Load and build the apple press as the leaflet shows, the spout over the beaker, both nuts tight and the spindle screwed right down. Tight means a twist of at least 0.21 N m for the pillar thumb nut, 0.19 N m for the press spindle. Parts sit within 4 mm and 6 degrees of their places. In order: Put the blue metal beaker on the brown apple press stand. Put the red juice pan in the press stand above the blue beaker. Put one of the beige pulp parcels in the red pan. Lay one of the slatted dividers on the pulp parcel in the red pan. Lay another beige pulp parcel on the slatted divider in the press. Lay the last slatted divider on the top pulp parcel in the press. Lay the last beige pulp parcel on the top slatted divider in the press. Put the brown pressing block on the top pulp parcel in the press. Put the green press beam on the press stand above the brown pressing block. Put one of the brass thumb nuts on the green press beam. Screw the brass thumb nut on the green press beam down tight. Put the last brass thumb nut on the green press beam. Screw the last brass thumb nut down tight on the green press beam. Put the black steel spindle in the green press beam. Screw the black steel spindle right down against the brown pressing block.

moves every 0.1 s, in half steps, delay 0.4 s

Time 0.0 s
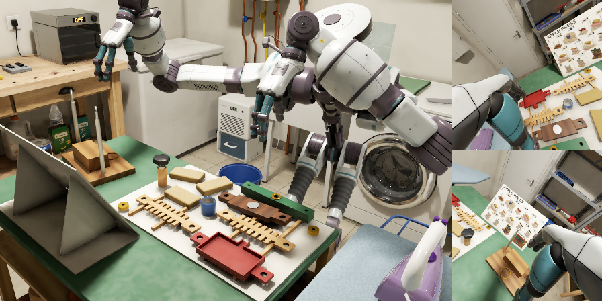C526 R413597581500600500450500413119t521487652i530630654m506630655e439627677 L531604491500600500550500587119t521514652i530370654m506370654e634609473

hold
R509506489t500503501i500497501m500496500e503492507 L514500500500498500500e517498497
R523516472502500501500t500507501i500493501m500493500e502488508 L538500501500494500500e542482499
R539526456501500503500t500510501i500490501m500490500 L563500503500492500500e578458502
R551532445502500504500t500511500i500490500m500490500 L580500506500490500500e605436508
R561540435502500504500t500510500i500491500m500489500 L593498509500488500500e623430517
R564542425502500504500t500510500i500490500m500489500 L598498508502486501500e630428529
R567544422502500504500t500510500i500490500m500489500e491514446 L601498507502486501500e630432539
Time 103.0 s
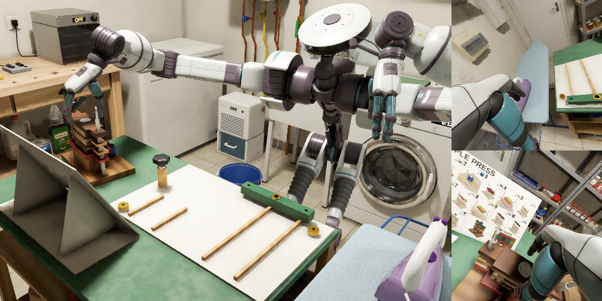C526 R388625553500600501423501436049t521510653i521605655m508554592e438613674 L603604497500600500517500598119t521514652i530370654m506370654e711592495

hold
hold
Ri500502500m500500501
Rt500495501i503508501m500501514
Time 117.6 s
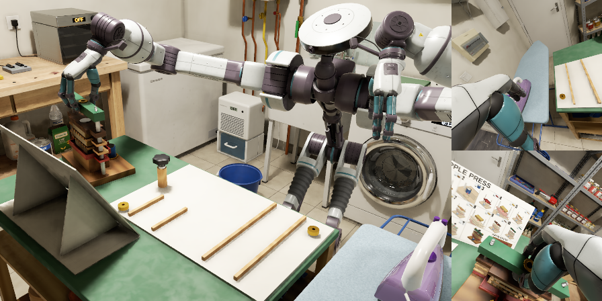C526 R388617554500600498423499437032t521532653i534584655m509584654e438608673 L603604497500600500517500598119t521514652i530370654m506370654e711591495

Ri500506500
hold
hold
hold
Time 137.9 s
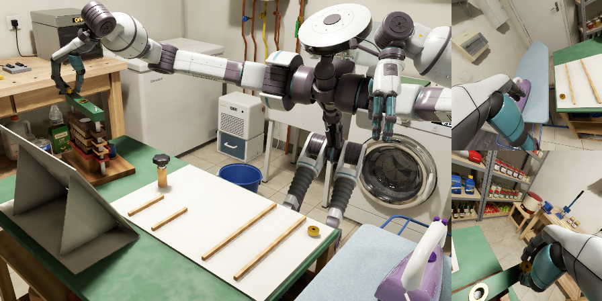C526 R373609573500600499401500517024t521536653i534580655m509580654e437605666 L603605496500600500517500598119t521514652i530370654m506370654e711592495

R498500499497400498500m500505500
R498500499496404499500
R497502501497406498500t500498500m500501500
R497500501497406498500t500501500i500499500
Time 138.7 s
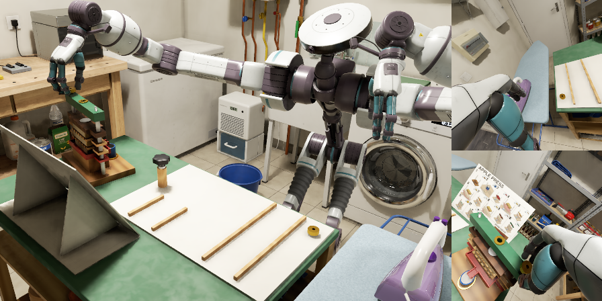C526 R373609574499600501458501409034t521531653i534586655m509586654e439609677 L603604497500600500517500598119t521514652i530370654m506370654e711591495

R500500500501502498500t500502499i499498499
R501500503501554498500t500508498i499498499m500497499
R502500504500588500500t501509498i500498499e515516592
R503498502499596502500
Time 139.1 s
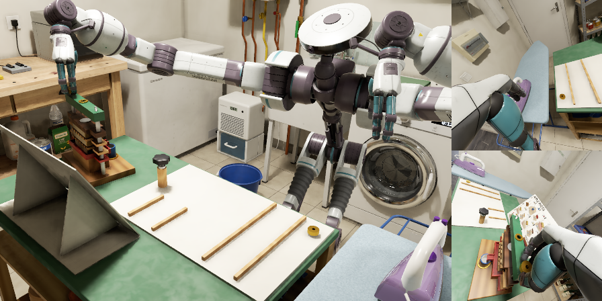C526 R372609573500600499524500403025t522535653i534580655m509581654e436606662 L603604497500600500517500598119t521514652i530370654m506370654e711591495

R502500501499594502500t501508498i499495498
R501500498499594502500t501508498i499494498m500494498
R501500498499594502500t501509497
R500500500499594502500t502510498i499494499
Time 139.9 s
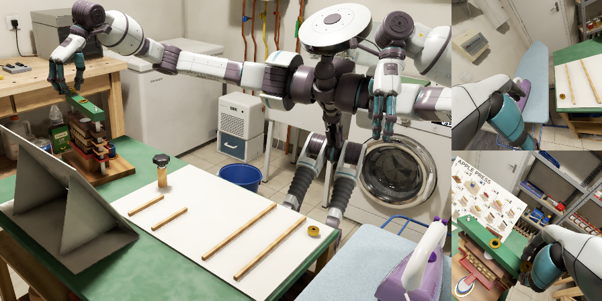C526 R373609573501600501430501428023t521537653i534579654m509581654e440610678 L603604497500600500517500598119t521514652i530370654m506370654e711591495

R500500500504554501500t500501500i500499500m500499500e494486455
R502500501504500501500t500500499i500501500m500501500
R501500503503444499500t501500500
R499500504501408498500t500499500i500501500m500501500
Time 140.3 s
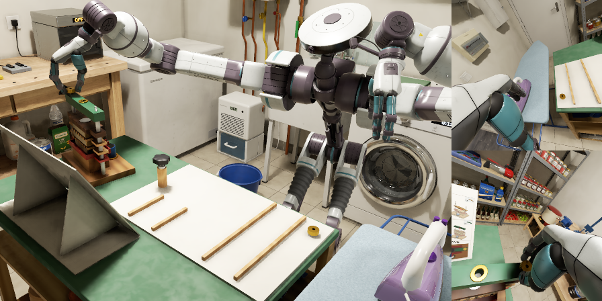C526 R373609573501600499400501495022t522537653i534579655m509581654e438607671 L603604497500600500517500598119t521514652i530370654m506370654e711591495

R499500504500396500500i500501500m500501500
R501500503497396501500t500496500i500504500m500504500e513508552
R499500502498400499500t500495500i499506499m500505500
R499498502497402498500i499505499m500503500
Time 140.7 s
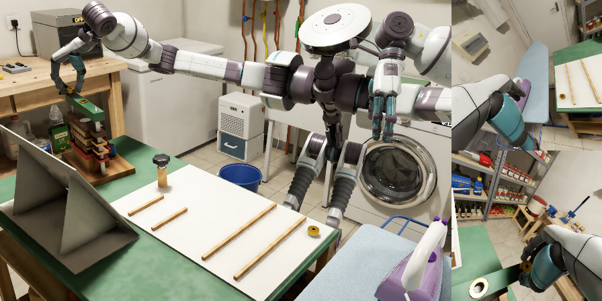C526 R373609573500600500400500501025t522536653i535581655m509582655e438606669 L603604496500600500517500598119t521514652i530370654m506370654e711591495

R497502501497404498500i499502500
R496500499497406498500i500499500
R498502499498404499500t500504500i500497500m500496500
R499500497498402499500t500505500i500494500m500495500e486478421
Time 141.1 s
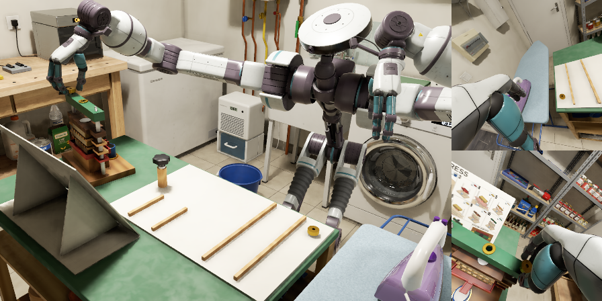C526 R373609574500600502427501431032t522532653i534585655m509585655e440609678 L603604497500600500517500598119t521514652i530370654m506370654e711591495

R499500497499416497500i500491500m500495500
R499498497499450497500t500504500i500495500m500494500
R501500498501480498500i500495500m500494500
Rt500503499i500499499m500499499
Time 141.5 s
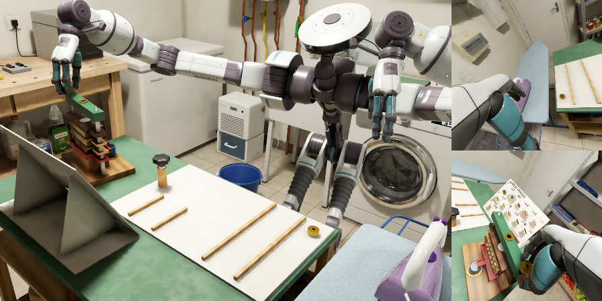C526 R372609574499600501490500400034t522531653i534586654m509586655e438608672 L603604497500600500517500598119t521514652i530370654m506370654e711591495

Rt500508498i499497499m500498498
Rt500512496i499496498m499496497
Rt500508498i499497499m500496498
R500498500500516500500
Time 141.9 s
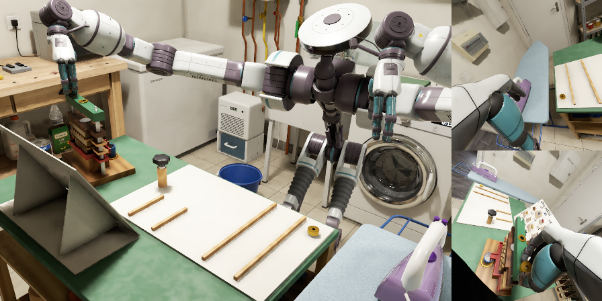C526 R372609573500600499531499405024t522534654i534579655m509579655e436605660 L603604496500600500517500598119t521514652i530370654m506370654e711591495

R500498500500554500500t500506499
R501498503500586500500m500497499
R501498503499596502500t501508498e515514582
R502500501499594502500t501509498i500496499m499496499
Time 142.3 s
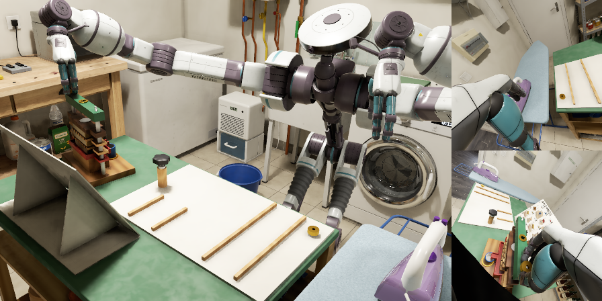C526 R372609573500600500530500404023t522536653i533579654m509580654e436605660 L603604497500600500517500598119t521514652i530370654m506370654e711591495

R502498501497592501500t501510498i499495499m499495499
R500498500499592502500
R500498500499594502500t502511497i499493498m500493498
R500498500501598503500e496490481
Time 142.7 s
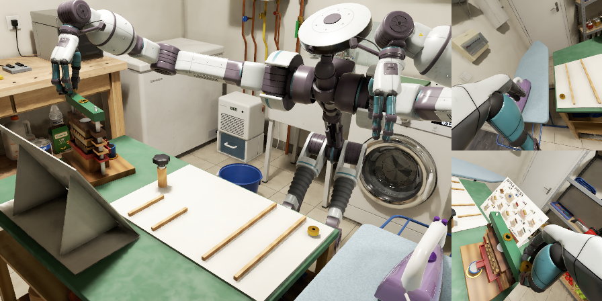C526 R372609574500600501469501405023t521537653i534579654m509580654e438608673 L603604497500600500517500598119t521514652i530370654m506370654e711591495

R499498497502602501500
R501498498502606501500e487478436
R501498498502598501500t501508498i499495499m500496499
R501498498503558502500t500502500i500499500m500499500
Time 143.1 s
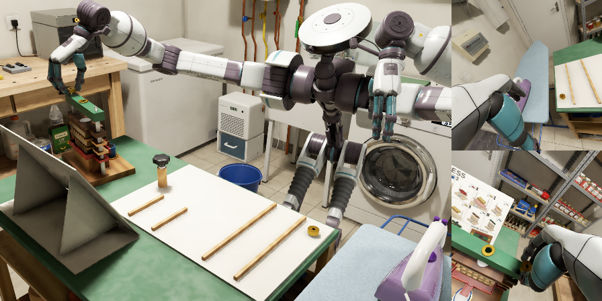C526 R372609573501600500415501447021t521537653i534579654m509579654e440609678 L603604497500600500517500598119t521514652i530370654m506370654e711591495

R502498501504506501500t501500500i500501500m500501500
R502498501503450499500t501500500
R501500503500410500500t501500500i500501500m500501500e511516563
R499500504500396500500t500499500i500501500
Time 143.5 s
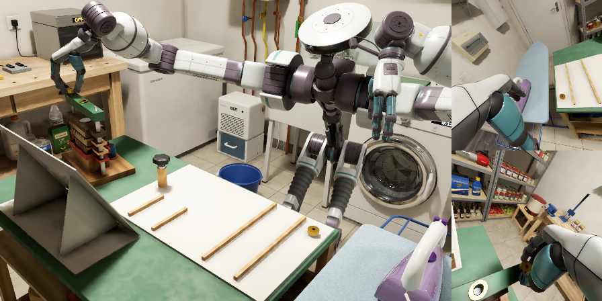C526 R372609573500600498401501516022t521537653i534579654m509579654e437606667 L603604496500600500517500598119t521514652i530370654m506370654e711591495

R499500502498396499500t500497500i500503500m500503500
R498500499498400499500t499495500i499505500m500506500
R500500500498402499500m500506499e506500513
R499500502497404498500m500503500
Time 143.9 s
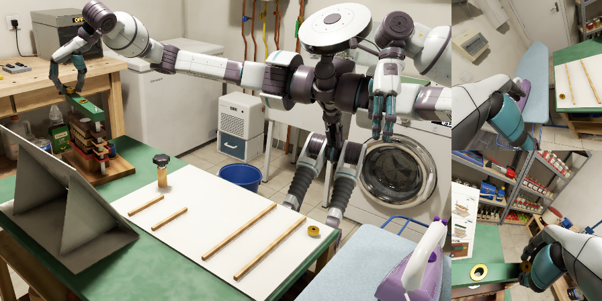C526 R373609574500600501406501465026t522535653i534581655m509581655e439608675 L603604497500600500517500598119t521514652i530370654m506370654e711591495

R496498502497406498500
R497502501497404498500t500505500i500496500m500497500
R497502498499402497500i500494500m500493500
R498502496499412497500t500505500m500495500e490476414
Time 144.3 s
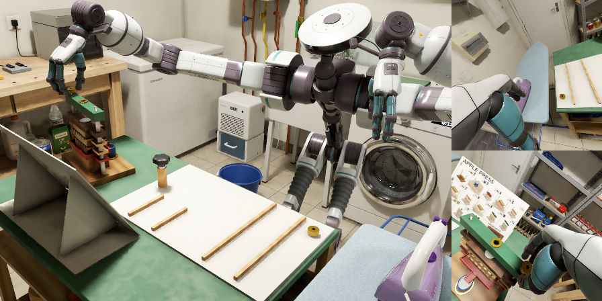C526 R373609573499600502447501415035t521531653i534586655m509587654e440609678 L603604496500600500517500598119t521514652i530370654m506370654e711591495

R501502496499446497500t500504500i500495500m500495500
R500498500501492498500t500499500i500495500m500495500
R501498503503546499500t500504498i500498499m500499499
R501500503502584501500t501510497i500498498m500498498
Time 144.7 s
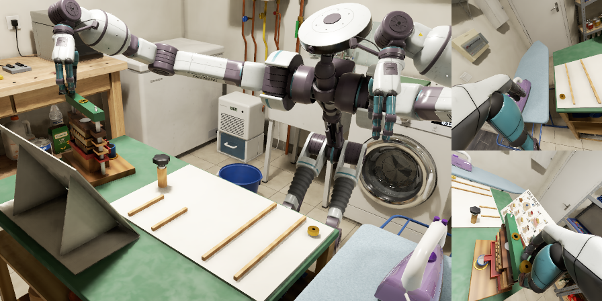C526 R372609573499600500515500401027t522534653i533582655m509582655e437607667 L603604497500600500517500598119t521514652i530370654m506370654e711591495

R502500504500596500500t501514497i499496498m500497498
R503500502497594501500i499495499m500496499
R503500499497592501500t502509498i499494499m500495499e513506549
R501500498499592502500
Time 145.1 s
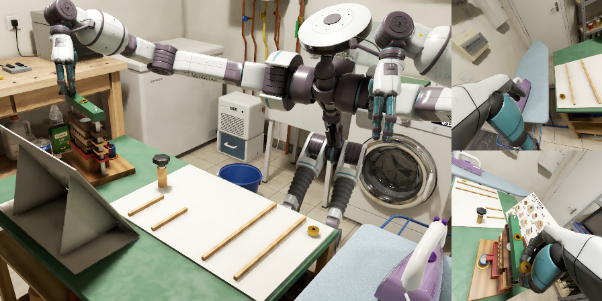C526 R372609573500600501506501400024t521534653i534579655m509579654e437606664 L603604496500600500517500598119t521514652i530370654m506370654e711591495

R501500498499594502500m500495498
R502500497501598503500
R502500497502602501500e492486461
R502500497502606501500
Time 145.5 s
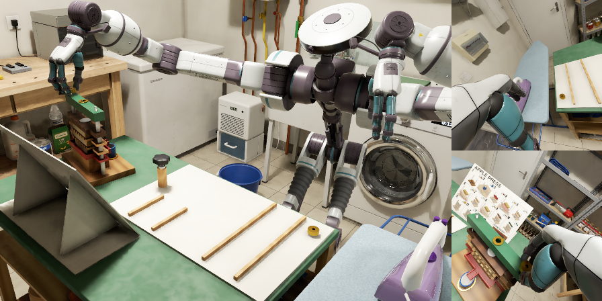C526 R372609574501600500440501420022t521537653i534579654m509579654e440609678 L603604497500600500517500598119t521514652i530370654m506370654e711591495

R501498498502602501500t502507499i499496499m500496499
R501498498503562502500t500502500i500498500m500499500
R501500498504512501500t500500499i500501500m500501500
R500500500503454499500t500500499e507500533
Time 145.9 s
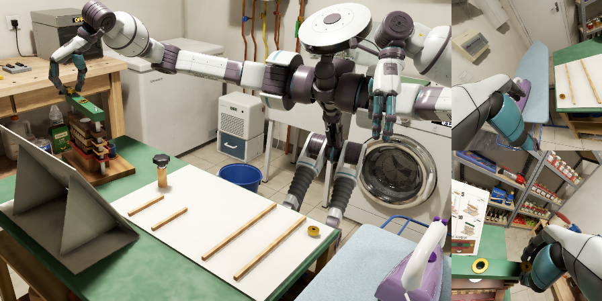C526 R372609573501600499400501491022t521537653i534579654m509579654e438607672 L603604497500600500517500598119t521514652i530370654m506370654e711591495

R502500501501412498500t500499500i500501500m500501500
R502500504500398500500t500499500i500501500
R501502503497396501500t500497500i500503499m500502499
R499500502497398498500t500497500i500505499m500504499
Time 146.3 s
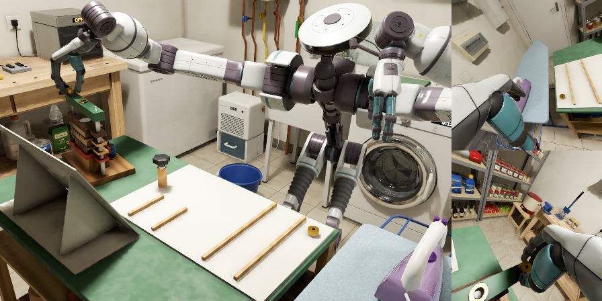C526 R372609573500600500401500512024t520536653i534580655m509580654e437605666 L603604496500600500517500598119t521514652i530370654m506370654e711591495

R497500501497402498500i500504500m500504499
R497500501497406498500m500503500e498498492
R496500502498406499500t501498501m500501501
R496498502498404499500t501502501i499499500m500499501
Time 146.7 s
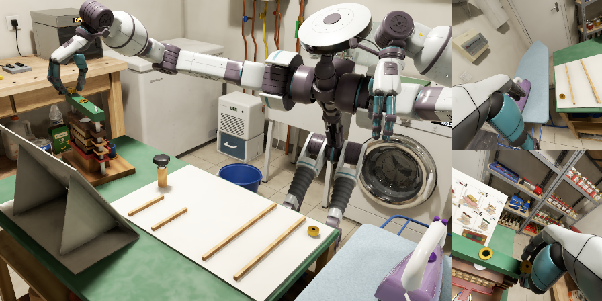C526 R373609573500600502425501434030t521533653i534584654m509583654e440609678 L603604497500600500517500598119t521514652i530370654m506370654e711591495

R498500499499404497500t501504500i499495500m500495500e486480423
R498500496499410497500t500505500i500492500m500492500
R499498497498442499500t500505500i500496500m500496500
R500500500501486498500t500501500i500501500m500496500
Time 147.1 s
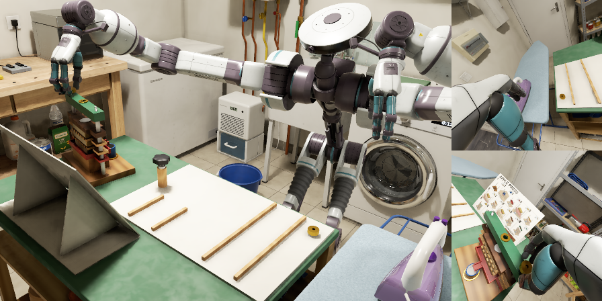C526 R372609574499600501478501402035t521531653i534586654m509586654e439608675 L603604497500600500517500598119t521514652i530370654m506370654e711591495

R501500503501538498500t500503499i500499500m499500500
R502500501501578498500t500507498i500496499m500498499
R503498502500594500500t501512497i499493499m500496498e515516585
R503498502499594502500t502512497m500495498
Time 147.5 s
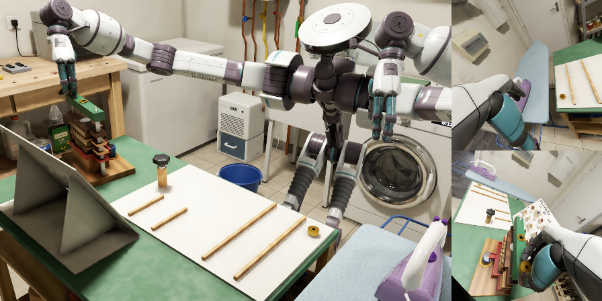C526 R372609573499600499529499404025t521534654i534580654m509580654e436605661 L603605496500600500517500598119t521514652i530370654m506370654e711591495

R503500499499592502500i499493498m500494498
R503500499499592502500
R503500499499594502500
R503500499499598502500t503511497e497490486
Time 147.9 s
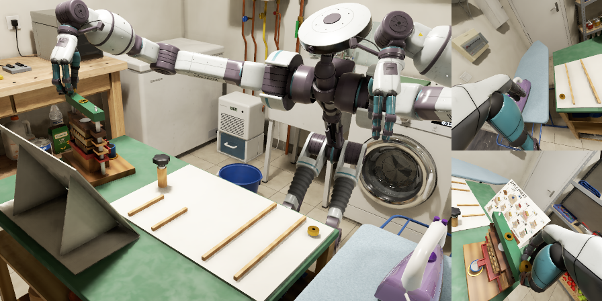C526 R372609574500600501474501403022t520537653i534580655m509579654e438608672 L603604497500600500517500598119t521514652i530370654m506370654e711591495

R501498498500600500500
R501498498502604501500
R502500497503606502500t502509498i499495499m499495499e486474423
R502500497503572502500t501504499i499498499m500498499
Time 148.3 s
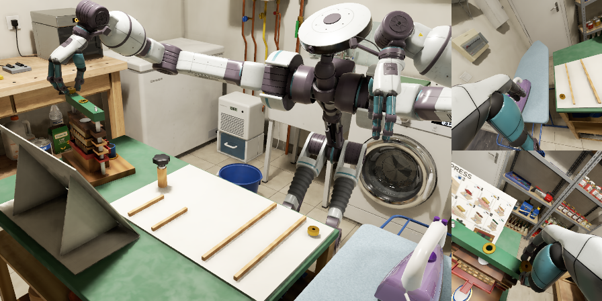C526 R372609574501600500413501451021t520537653i534579654m509579654e440609678 L603604497500600500517500598119t521514652i530370654m506370654e711591495

Rt500501500i500501500m500501500
Rt500499500
Ri500501500m500501500
Rt500499500i500501500m500501500
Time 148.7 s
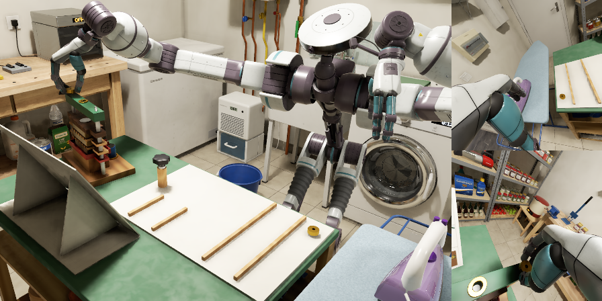C526 R372609573500600499401501513022t521537653i534579654m509579654e438606668 L603604497500600500517500598119t521514652i530370654m506370654e711591495

Rt500498500i500502500m500502500
Rt501495500i500505500m500506500
R500500500500490500500m500506500
R500500500500450500500m500504500
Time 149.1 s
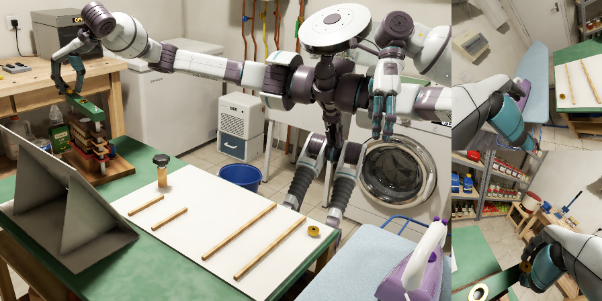C526 R373609573500600500402500518025t520535653i534581654m509580654e437604665 L603604497500600500517500598119t521514652i530370654m506370654e711591495

R501500503500412500500m500501500
R499498504498396499500
R498498503497396498500e513512552
R497500501497400498500
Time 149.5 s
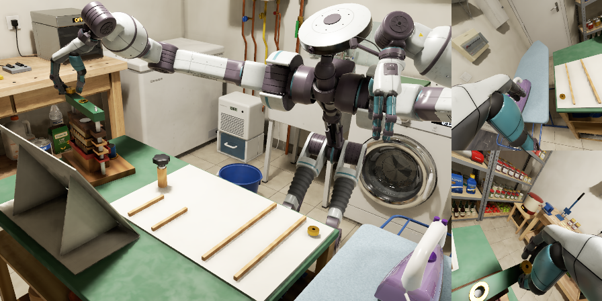C526 R373609573500600501400500502035t521530653i534586654m509587654e438606668 L603605496500600500517500598119t521514652i530370654m506370654e711592495

R500498500497404498500
R500500500497404498500
R497500501497406498500
R496500502497406498500t500502500i499497500m500497500e490486450
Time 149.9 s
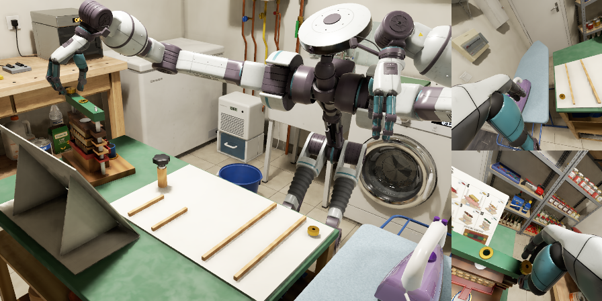C526 R373609573500600502426501432036t521530653i534586654m509587654e440608678 L603604497500600500517500598119t521514652i530370654m506370654e711592495

R497500501498402499500t500506500i499494500m500494500
R499498497498412499500t500509500i500494500m500491500
R501500496501446498500t500503500i500495500m500495500
R501500498501492498500t500498500i500495500m500495500
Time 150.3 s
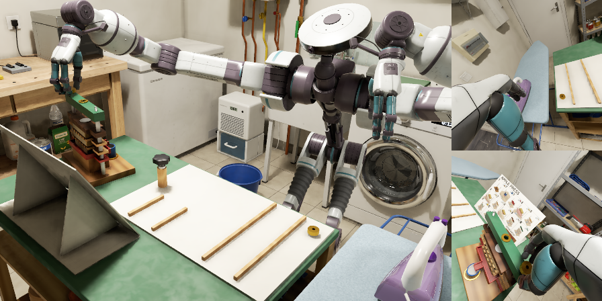C526 R372609574500600501488500401035t521531653i534586654m509586654e438608672 L603604497500600500517500598119t521514652i530370654m506370654e711591495

R502498501501546498500t500503499i500499500m500499500
R502500504501584498500t500509498i500499499m500498499e514512587
R502500504500596500500t502514497i499497498m499496497
R503500502499594502500i499495498m499494497
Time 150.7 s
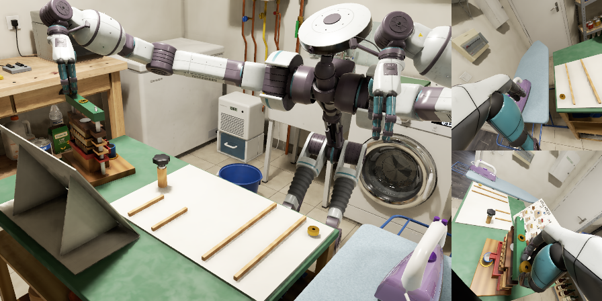C526 R372609573500600499529500404025t522534653i534579655m509579654e436605661 L603605496500600500517500598119t521514652i530370654m506370654e711591495

R503500499499594502500i499494499m499492497
R503498499499594502500
R503498499499594502500
R503500499499596502500i499494498
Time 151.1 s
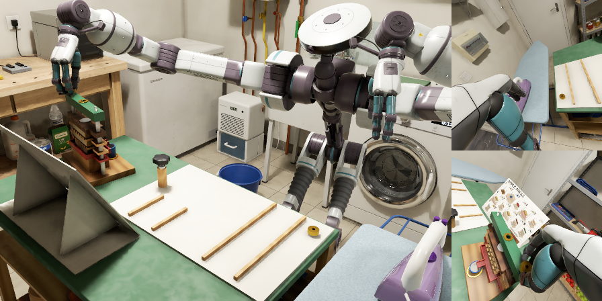C526 R372609574501600501471501404022t521537653i534579654m509580654e438607673 L603604497500600500517500598119t521514652i530370654m506370654e711591495

R503500499502600501500e493484464
R503498499502606501500
R502498497502602501500t500507499i499495499m500495499
R502500497503564502500t500502500i500498500m500498500
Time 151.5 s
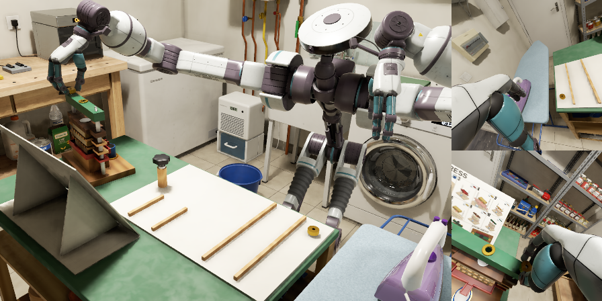C526 R372609573501600500416501446022t522537653i534579655m508579654e440609679 L603604497500600500517500598119t521514652i530370654m506370654e711591495

R503498499504512501500t500500499i500501500m500501500
R502500501503456499500t501500500e507502533
R501500503500414500500t500499500i500501500
R502498504500396500500t500499500i500501500m500501500
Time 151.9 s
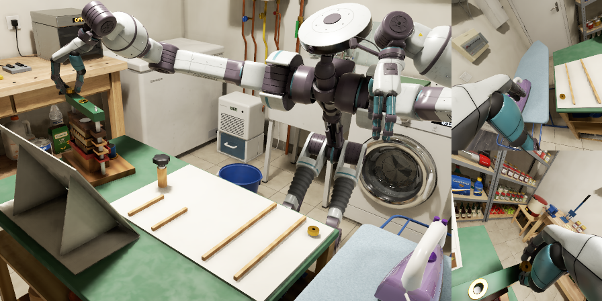C526 R372609573500600498401501515022t521536653i534579654m508579655e437605668 L603604496500600500517500598119t521514652i530370654m506370654e711591495

R501498503498394499500t500497500i500503500m500503500
R500500500498400499500t500496500i500504500m500504500
R498500499496404499500t500497500m500504499
R497500501497404498500i500501500m500501500e498496492
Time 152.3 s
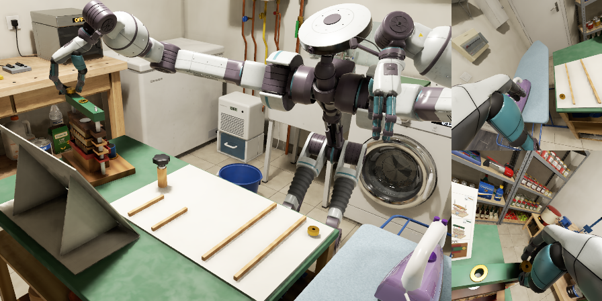C526 R373609573500600501406501466026t522535653i534582655m508581655e439607675 L603604497500600500517500598119t521514652i530370654m506370654e711592495

R496500502497406498500t500499500i500501500m500501500
R497500501498406499500t500502501i500496500m501498501
R498500499499404497500t500504500i500494500m501495500e486480423
R499500497499410497500
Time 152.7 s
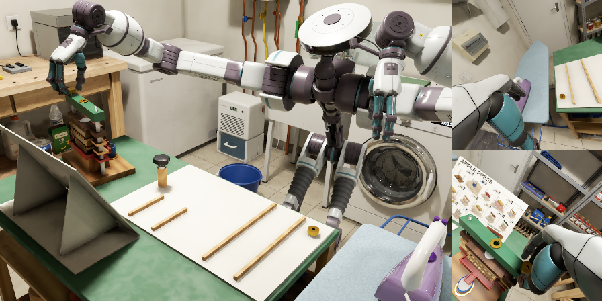C526 R373609573499600501445501416033t522532653i534586655m508585654e440609678 L603604497500600500517500598119t521514652i530370654m506370654e711592495

R499498497499442497500t500505500i500494500m500494500
R501500498501486498500t500499500i500499500m500499500
R502500501503538499500t500505499i499498499m500499499
R501500503501578498500t500510497i499496498m500497498
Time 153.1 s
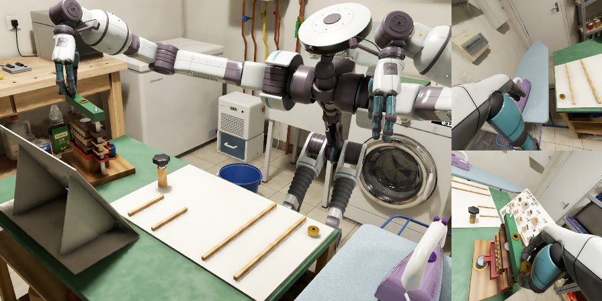C526 R372609573499600500521500402026t522534653i534580655m509581655e437605664 L603604497500600500517500598119t521514652i530370654m506370654e711591495

R502500501500592500500t501513497i499495498m499495498e515516582
R502500501499594502500
R502498501499594502500i499494499m500494498
R503498499499594502500m500494498
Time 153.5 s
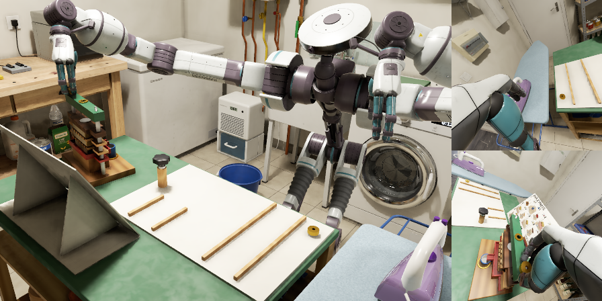C526 R372609573500600501509501400025t522534653i534579654m509580654e437605664 L603604496500600500517500598119t521514652i530370654m506370654e711591495

R503500499499594502500i499493498
R503500499499596502500e500494493
R503500499501600503500
R503498499502606501500
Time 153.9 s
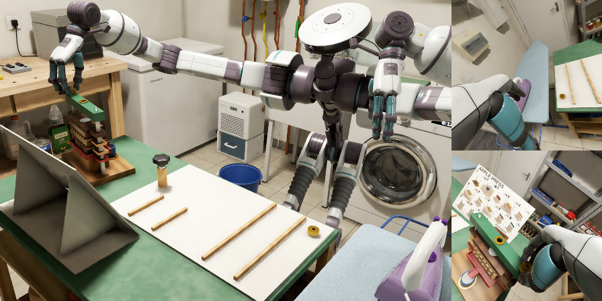C526 R372609573501600501436501423022t521537653i534578654m509579654e440609678 L603604497500600500517500598119t521514652i530370654m506370654e711591495

R503500499502606501500t502508498i499494498m500495498e487472426
R503498499502572501500t501503499i499497499m500498499
R503498499504524501500t500499500i500501500m500501500
R502500501503466499500
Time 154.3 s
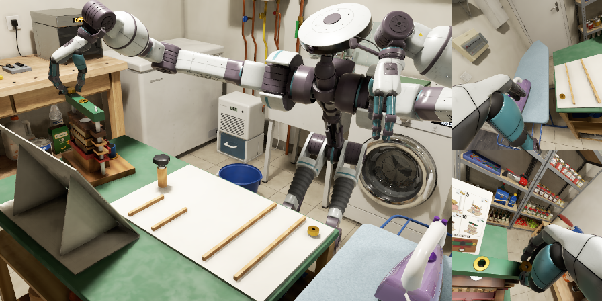C526 R373609573500600499403500477021t521537653i534579654m509580654e439607676 L603604497500600500517500598119t521514652i530370654m506370654e711591495

R501500503502418501500t500499500i500501500m500501500
R501500506500398500500t500499500
R501500503498396499500t500498500i500502500m500502500
R500500500498398499500t500496500i500505500m500505500e510508538
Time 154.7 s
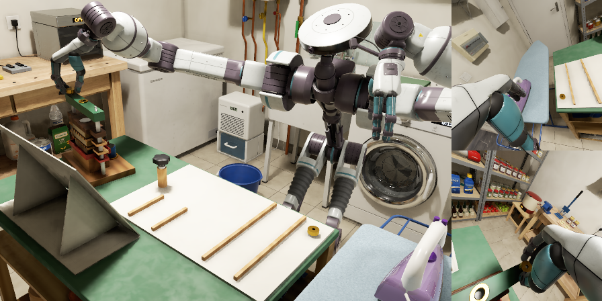C526 R373609573500600500401500514024t521536653i534580654m509581654e437604666 L603604496500600500517500598119t521514652i530370654m506370654e711591495

R499500502498402499500t500495500i499505500m500505500
R499498502497404498500
R497502501497406498500i500501500m500501500
R496500499497406498500t500502501i500498500m500498500
